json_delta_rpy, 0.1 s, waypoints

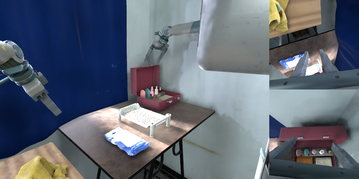R 596 -758 333, 52 -14 -84, -40 -91 -9, 127. L 642 90 212, 9 -54 -84, 93 -25 26, 39. Base. Camera 70 454 461, 47 -84 -27, -87 -49 1

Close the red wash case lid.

{"right": {"position": {"x": 29.9, "y": -9.4, "z": -0.9}, "rotation": {"roll": -3.2, "pitch": -0.4, "yaw": 4.6}}, "left": {"position": {"x": 0.2, "y": 0.5, "z": -0.1}, "rotation": {"roll": 0.2, "pitch": -0.6, "yaw": 0.0}}, "base": {"forward": -0.4, "left": -0.3, "turn_left": 0.0}}
